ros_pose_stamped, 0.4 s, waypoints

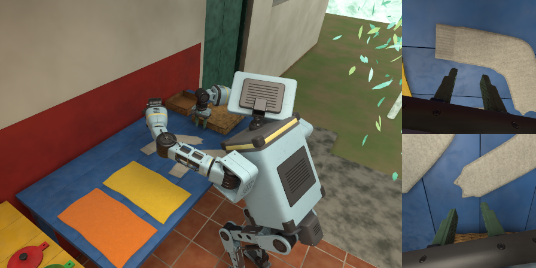R 560 -37 113, 0 0 -100, 93 38 0, 41. L 665 220 103, -1 0 -100, 4 -100 0, 41. Base. Camera -439 1012 1090, 56 -59 -59, -70 -71 5
right_pose: {position: {x: 0.5597, y: -0.0367, z: 0.1127}, orientation: {x: -0.558, y: -0.830, z: 0.001, w: 0.001}}
right_gripper: {position: 0.0405}
left_pose: {position: {x: 0.6651, y: 0.2204, z: 0.1035}, orientation: {x: 1.000, y: 0.018, z: -0.004, w: 0.001}}
left_gripper: {position: 0.0405}
base: {forward: 0.0000, left: 0.0000, turn_left: 0.000}

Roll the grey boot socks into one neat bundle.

right_pose: {position: {x: 0.5753, y: -0.0029, z: 0.0863}, orientation: {x: -0.431, y: -0.903, z: 0.003, w: 0.001}}
left_pose: {position: {x: 0.6954, y: 0.2620, z: 0.0870}, orientation: {x: 1.000, y: 0.019, z: 0.000, w: -0.001}}
base: {forward: -0.0001, left: -0.0004, turn_left: 0.000}
